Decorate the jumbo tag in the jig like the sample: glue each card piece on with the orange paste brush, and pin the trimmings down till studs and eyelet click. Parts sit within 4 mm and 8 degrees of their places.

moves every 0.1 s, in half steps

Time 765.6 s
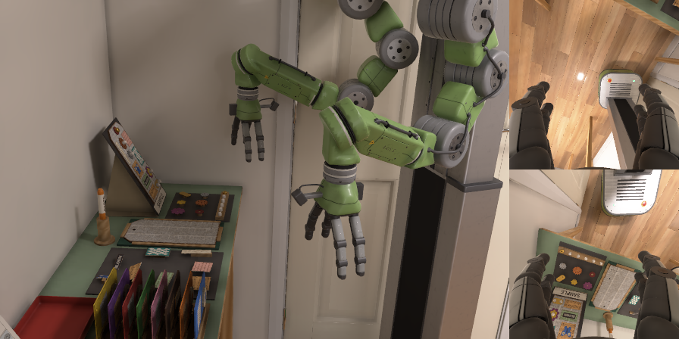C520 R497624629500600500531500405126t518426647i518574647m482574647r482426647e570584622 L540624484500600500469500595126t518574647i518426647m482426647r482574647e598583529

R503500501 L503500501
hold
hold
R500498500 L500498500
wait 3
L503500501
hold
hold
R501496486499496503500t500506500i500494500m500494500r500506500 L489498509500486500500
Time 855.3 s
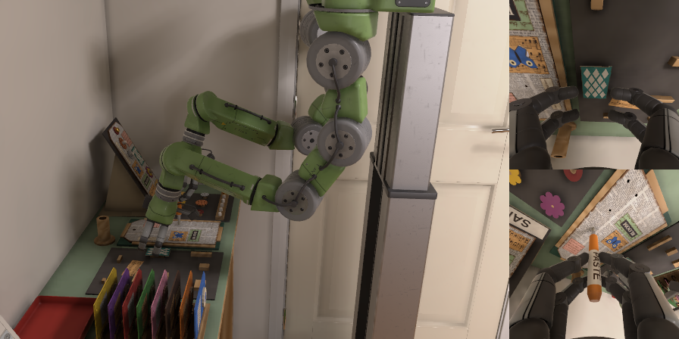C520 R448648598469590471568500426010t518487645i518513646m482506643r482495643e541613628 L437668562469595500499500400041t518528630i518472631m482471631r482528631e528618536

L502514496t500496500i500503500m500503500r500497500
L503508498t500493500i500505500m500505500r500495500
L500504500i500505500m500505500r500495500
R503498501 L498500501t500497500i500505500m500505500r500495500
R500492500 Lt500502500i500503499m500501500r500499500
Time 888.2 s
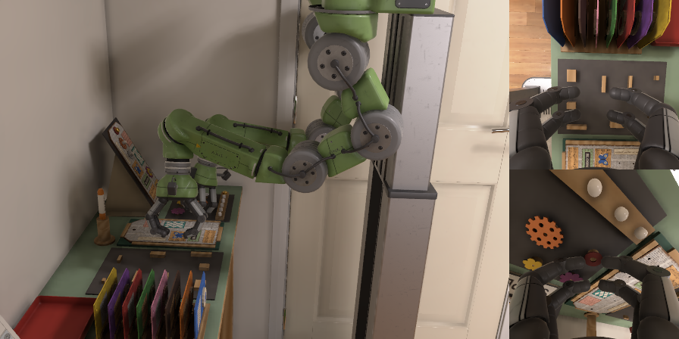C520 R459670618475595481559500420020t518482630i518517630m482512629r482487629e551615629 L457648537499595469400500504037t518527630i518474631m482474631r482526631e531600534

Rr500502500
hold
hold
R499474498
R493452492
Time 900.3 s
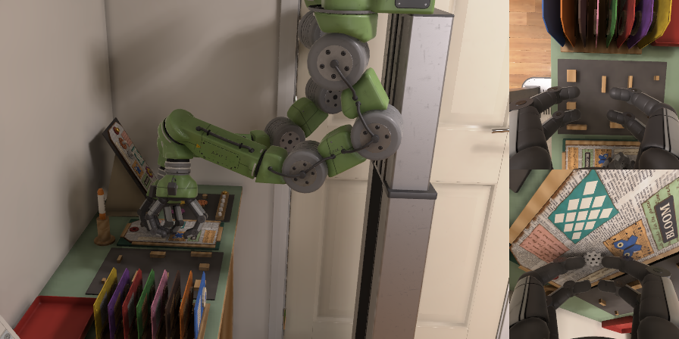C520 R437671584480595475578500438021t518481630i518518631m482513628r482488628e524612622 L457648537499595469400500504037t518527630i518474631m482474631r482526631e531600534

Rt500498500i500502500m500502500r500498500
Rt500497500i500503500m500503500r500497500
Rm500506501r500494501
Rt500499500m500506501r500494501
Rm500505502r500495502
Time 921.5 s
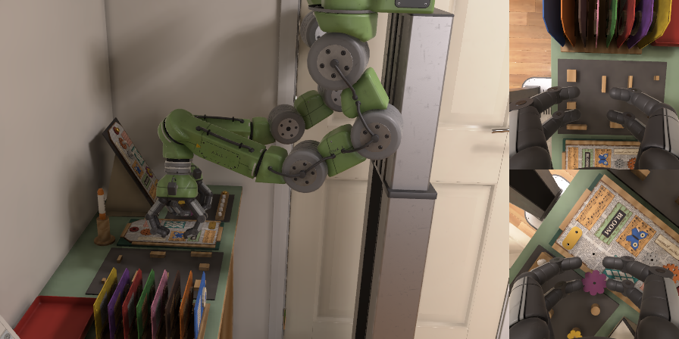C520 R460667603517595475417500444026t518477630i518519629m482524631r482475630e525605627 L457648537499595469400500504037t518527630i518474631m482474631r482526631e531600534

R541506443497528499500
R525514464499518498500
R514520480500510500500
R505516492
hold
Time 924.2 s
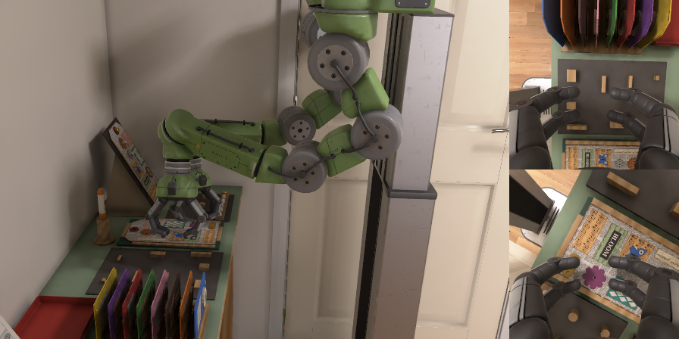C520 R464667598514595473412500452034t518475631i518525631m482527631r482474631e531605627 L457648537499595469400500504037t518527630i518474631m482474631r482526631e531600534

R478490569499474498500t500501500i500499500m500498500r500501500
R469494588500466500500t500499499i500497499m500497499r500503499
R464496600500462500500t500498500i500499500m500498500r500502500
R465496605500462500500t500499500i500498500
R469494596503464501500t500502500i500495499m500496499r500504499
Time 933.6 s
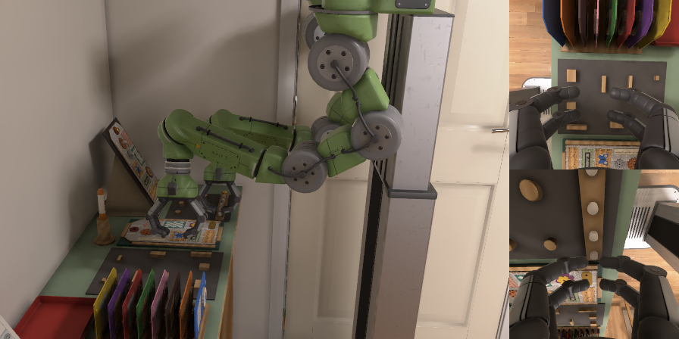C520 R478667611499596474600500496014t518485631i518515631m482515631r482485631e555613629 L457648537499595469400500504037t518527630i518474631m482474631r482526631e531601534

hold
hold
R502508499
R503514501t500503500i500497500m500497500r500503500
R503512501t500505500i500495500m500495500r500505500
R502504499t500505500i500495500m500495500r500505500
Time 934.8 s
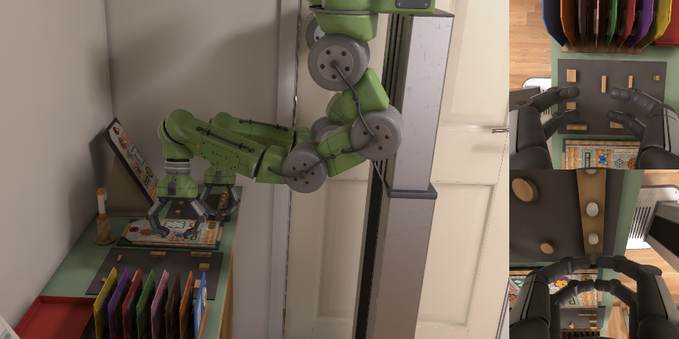C520 R478670611499596474600500495005t518489631i518510631m482506629r482494629e555613629 L457648537499595469400500504037t518527630i518474631m482474631r482526631e531601534

Rt500505497i500493496m500496497r500504497
Ri500492496m500496498r500504498
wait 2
R502488499
R502478499
R497476495
R488480491
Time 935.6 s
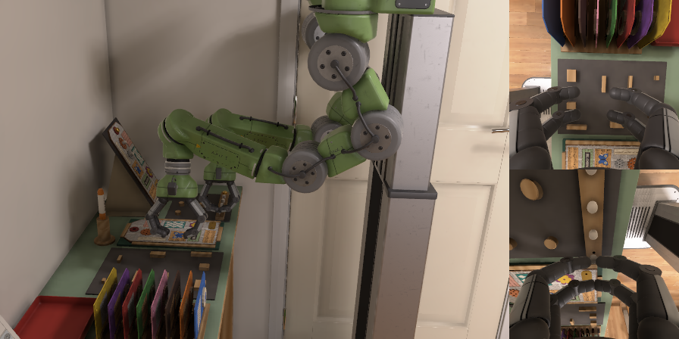C520 R478666611499596474600500495005t518489631i518510631m482506629r482494629e555613629 L457648537499595469400500504037t518527630i518474631m482474631r482526631e531601534

R464486479
R442492469
R419496458
R408496450
R402496442
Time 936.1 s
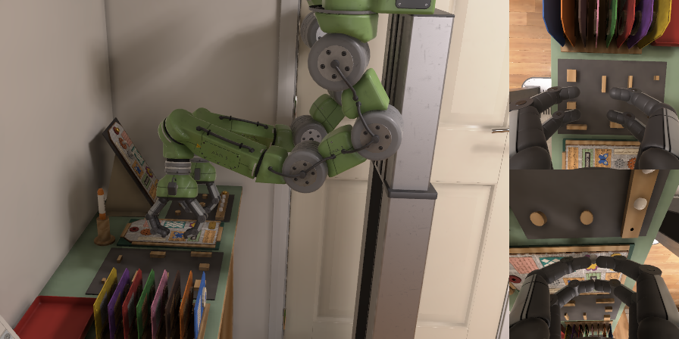C520 R464665604500597474600499496005t518489631i518510631m482506629r482494629e538612628 L457648537499595469400500504037t518527630i518474631m482474631r482526631e531601534

R404498441
R405500442
R408500448
R420498455
R434500463
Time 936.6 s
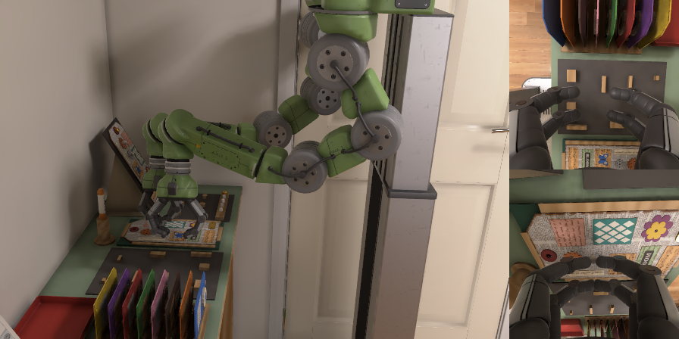C520 R439665590500597474600499496005t518489631i518510631m482506629r482494629e513607622 L457648537499595469400500504037t518527630i518474631m482474631r482526631e531601534

R455508476
R473514486
R490512494
hold
hold
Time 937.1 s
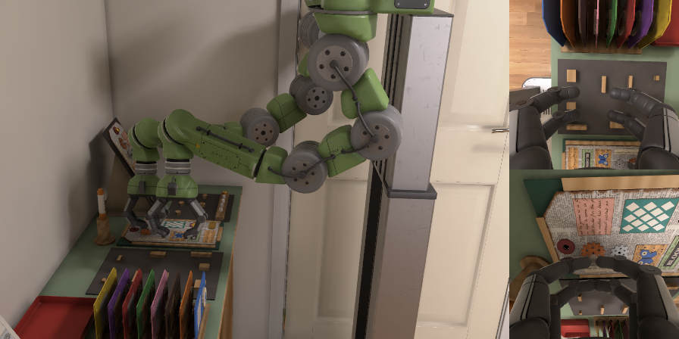C520 R430667585500597474600499496005t518489631i518510631m482506629r482494629e506605619 L457648537499595469400500504037t518527630i518474631m482474631r482526631e531601534

hold
hold
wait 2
R503500501
R502502499
R502504499
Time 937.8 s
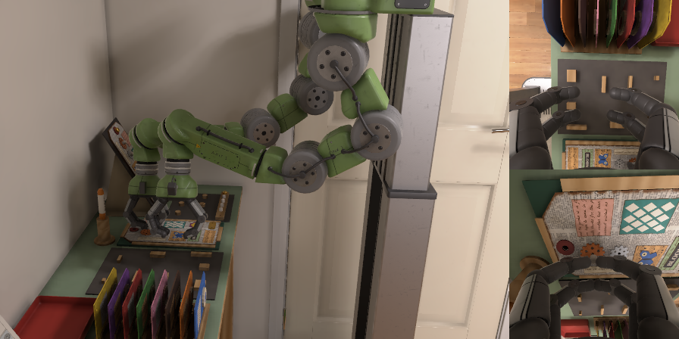C520 R430668585499596474600500495005t518489631i518510631m482506629r482494629e506606619 L457648537499595469400500504037t518527630i518474631m482474631r482526631e531601534

R502504499
R503504501
R502504499
R502504499
R502504499
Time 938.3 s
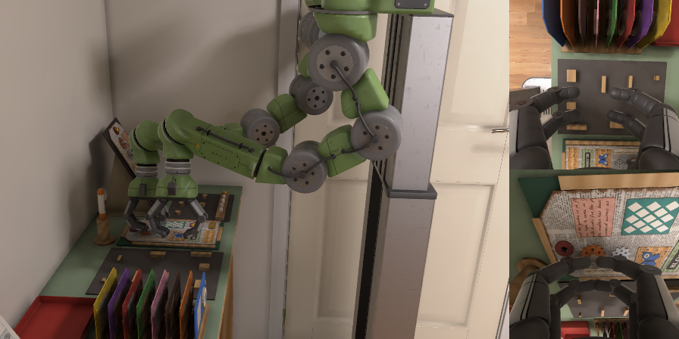C520 R430669584499596474600500495005t518489631i518510631m482506629r482494629e506606619 L457648537499595469400500504037t518527630i518474631m482474631r482526631e531601534

hold
R502502499
R502504499
R502504499
R502498499
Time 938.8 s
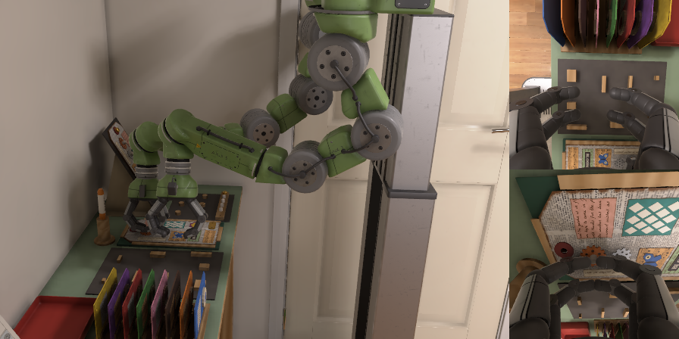C520 R430670584499597474600500495005t518489631i518510631m482506629r482494629e506606619 L457648537499595469400500504037t518527630i518474631m482474631r482526631e531601534

R502498499
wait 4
Rt500505498
Rt500502499i500496498m500498499r500502499
R502496499t500499500i500499500m500500501r500500501
Ri500501500m500501500r500499500
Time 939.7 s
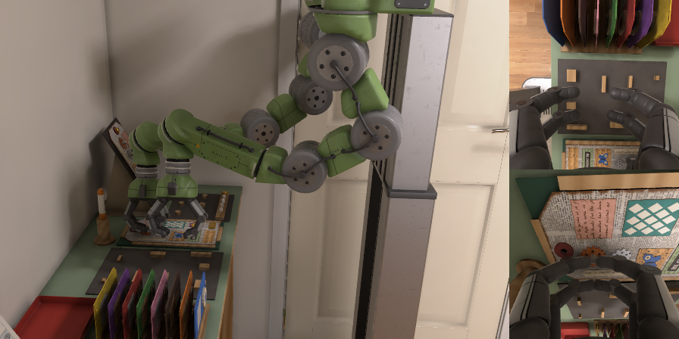C520 R430670584499596474600500495005t518489631i518510631m482507630r482493630e506606619 L457648537499595469400500504037t518527630i518474631m482474631r482526631e531601534

R502494499t500498500i500502500m500502500r500498500
R503484501t500497500i500503500m500502499r500498499
R508474505t500498500m500504500r500496500
R523476514t500498500i500504500m500506501r500494501
R540486528i500503499m500506501r500494501
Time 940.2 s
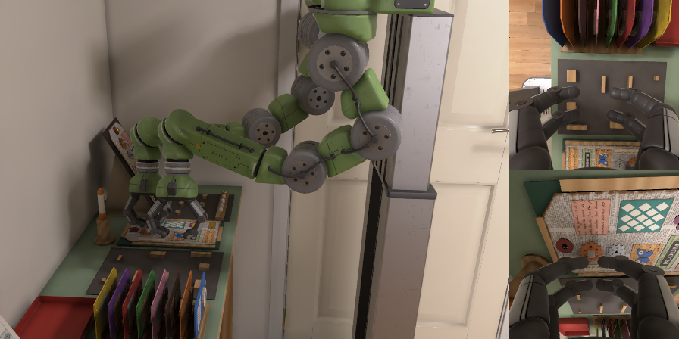C520 R432666585499596474600500495012t518486631i518513631m482511630r482489630e508606620 L457648537499595469400500504037t518527630i518474631m482474631r482526631e531601534

R562496545
R575498555
R587498560
R590498561
R592500561
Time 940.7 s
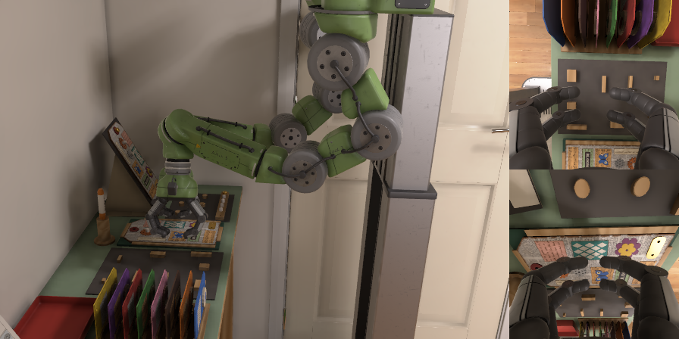C520 R448665597498596474600501495015t518485631i518515630m482515631r482485631e528611626 L457648537499595469400500504037t518527630i518474631m482474631r482526631e531601534

R590502561
R584502559
R580504560
R571502553
R563504546
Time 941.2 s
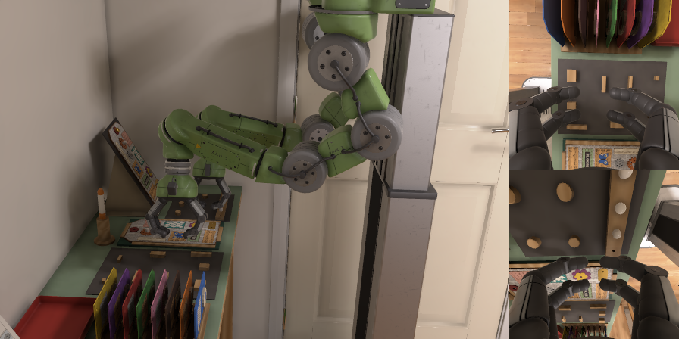C520 R472665613498596473600500495015t518485631i518515630m482515631r482485631e549612629 L457648537499595469400500504037t518527630i518474631m482474631r482526631e531601534

R546508533
R529514522
R513512511
R507506503
hold
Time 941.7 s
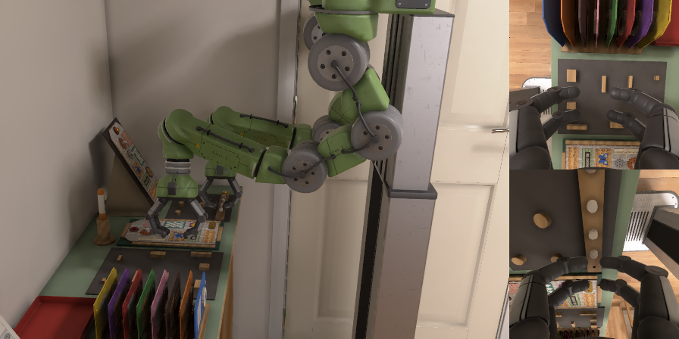C520 R478667619499596474600500495015t518485631i518515630m482515631r482485631e556612628 L457648537499595469400500504037t518527630i518474631m482474631r482526631e531601534

hold
hold
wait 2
R502506503
R502514503t500504500i500497500m500497500r500503500
R502514503t500506500i500495500m500495500r500505500
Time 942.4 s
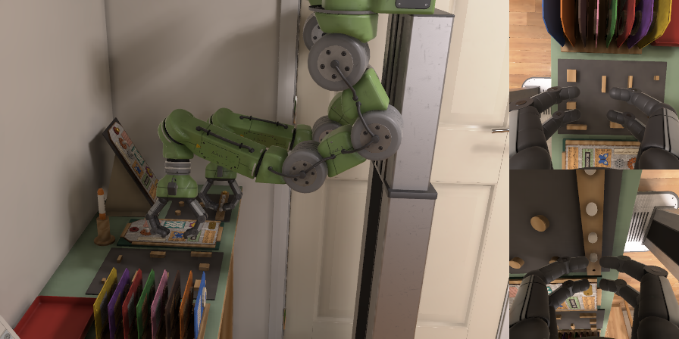C520 R478669619499596474600500496011t518487631i518514630m482514631r482486631e556612628 L457648537499595469400500504037t518527630i518474631m482474631r482526631e531601534

Rt500506500m500495500r500505500
R502502499t500504500i500495500m500495500r500505500
R502500499t500499500i500498500m500495500r500505500
Ri500500499m500495500r500505500
Rt500501499i500498499m500499499r500501499
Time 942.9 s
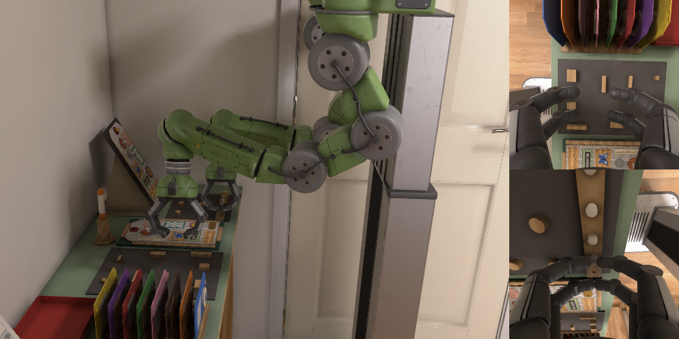C520 R478670619499596474600500495006t518489631i518511630m482507631r482493631e556613628 L457648537499595469400500504037t518527630i518474631m482474631r482526631e531601534

Rt500503498i500496498m500497498r500503498
Rt500504498i500494498m500496497r500504497
Rt500504498i500493497m500495497r500505497
Rt500505497i500492496
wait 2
R503490501
R500480500
R495476496
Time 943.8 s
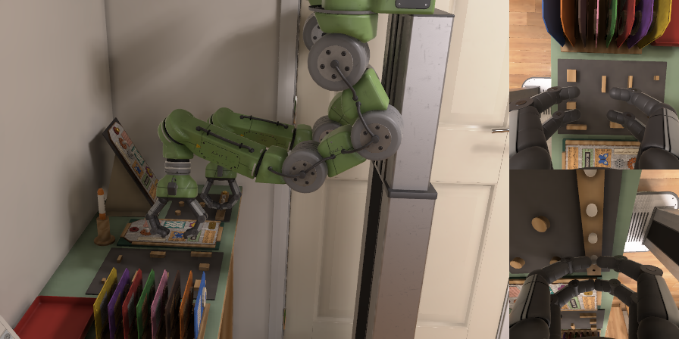C520 R478668619499597474600500495005t518490631i518511631m482506630r482494630e556612628 L457648537499595469400500504037t518527630i518474631m482474631r482526631e531601534

R491478489500504500500
R475488473500510500500
R457496458500514500500
R437498445500518500500
R425496433500524500500
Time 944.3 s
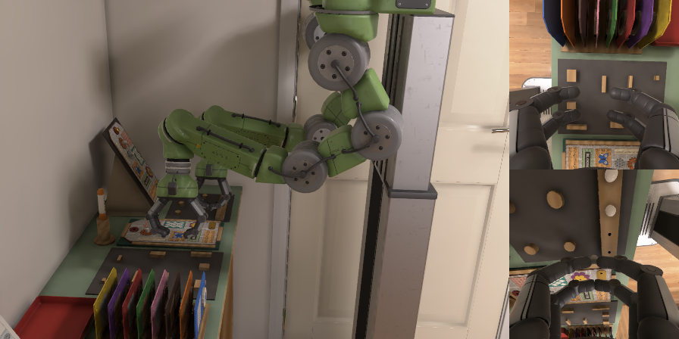C520 R471665613497597474599499488005t518490631i518511631m482506630r482494630e548612629 L457648537499595469400500504037t518527630i518474631m482474631r482526631e531601534

R418494425498526501500
R419494423499526503500
R421496426499526503500
R426498430499524503500
R434498439498522501500
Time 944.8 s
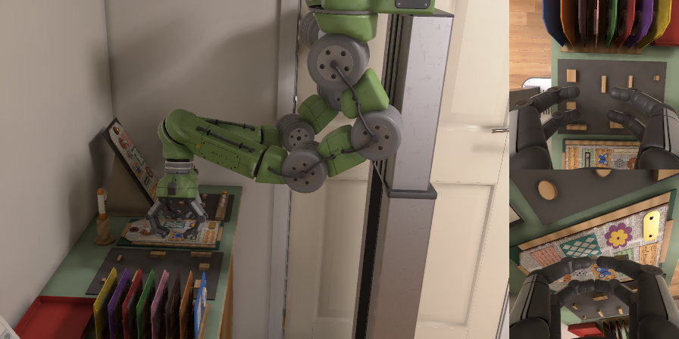C520 R448665593491597476594500465005t518490631i518511631m482506630r482494630e529611625 L457648537499595469400500504037t518527630i518474631m482474631r482526631e531601534

R443500450498518501500
R459506466499512503500
R476514479501508502500
R490512492
hold
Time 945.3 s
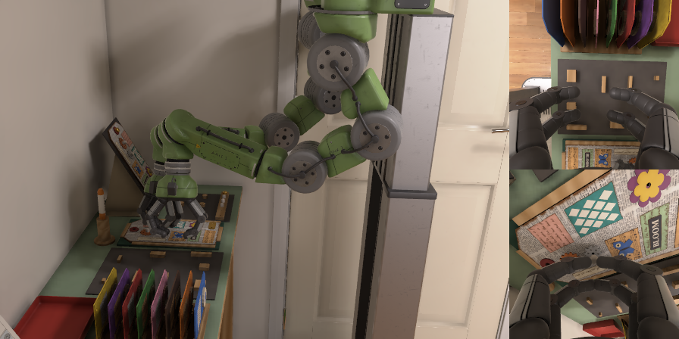C520 R439667585489597477590499456005t518490631i518511631m482506630r482494630e519609621 L457648537499595469400500504037t518527630i518474631m482474631r482526631e531601534

hold
hold
hold
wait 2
R502500499
R501504497
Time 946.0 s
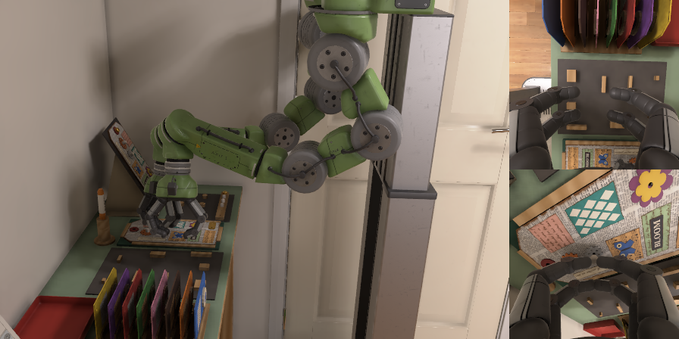C520 R438667585489597477589500455005t518490631i518511631m482506630r482494630e520609621 L457648537499595469400500504037t518527630i518474631m482474631r482526631e531601534

R501506497
R502506499
R502504499
R502504499
hold
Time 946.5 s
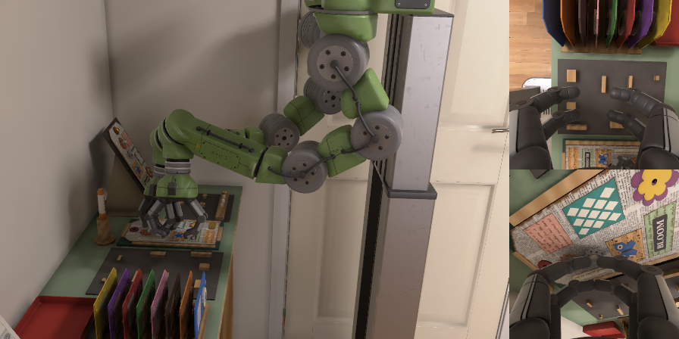C520 R438669584489597477589500455005t518490631i518511631m482506630r482494630e519609621 L457648537499595469400500504037t518527630i518474631m482474631r482526631e531601534

R501502502
R501504502
R502506499
R502504499
R502506499
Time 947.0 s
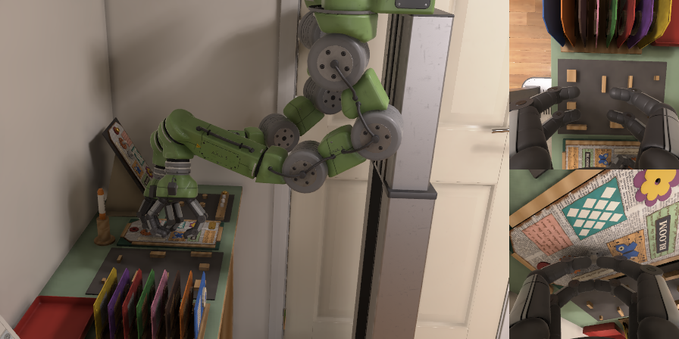C520 R438670584489597477590500455005t518490631i518511631m482506630r482494630e519610621 L457648537499595469400500504037t518527630i518474631m482474631r482526631e531601534

R502498499
hold
hold
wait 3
R502496499t500502499i500496498m500498499r500502499
Rt500501500i500499500m500499500r500501500
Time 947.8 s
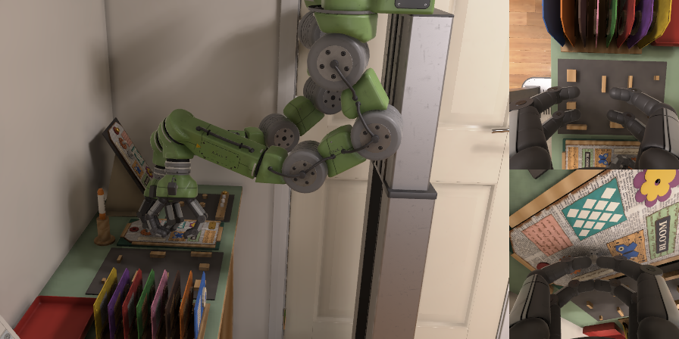C520 R438670584489597477590500455005t519490631i518511631m482506630r482494630e519610621 L457648537499595469400500504037t518527630i518474631m482474631r482526631e531601534

Rt500499500i500501500m500501500r500499500
R502494499t500498500i500502500m500502500r500498500
R503484501t500497500i500503500m500503500r500497500
R506474506m500504500r500496500
R518476519500496500500t500497499i500504499m500506500r500494500
